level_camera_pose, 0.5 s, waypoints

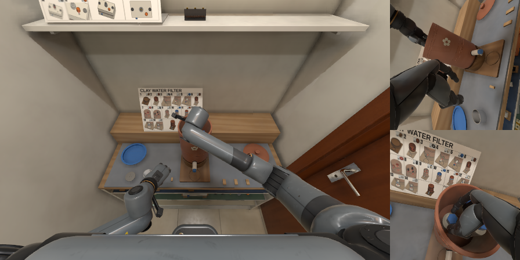R -38 543 442, -32 95 -7, 28 17 95, 17, tips 16 23 123, 25 69 124, 6 44 74, -13 40 67. L -165 623 238, -30 89 34, -58 12 -81, 20, tips 17 -21 124, 26 -72 125, 6 -44 74, -13 -40 66. Base. Head 0 50. Camera 875, 0 77 64, 100 0 0
R490636360468595493528517595017t500500500i500500500m500500500r500500500 L459656309470589534442512419020t500500500i500500500m500500500r500500500 B500500500 E500500

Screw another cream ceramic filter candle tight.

R490636361477595477472516594017t501501500i500501501m500501501 L459656310470589534442511419020t500501500i500499500r500499499 E501500
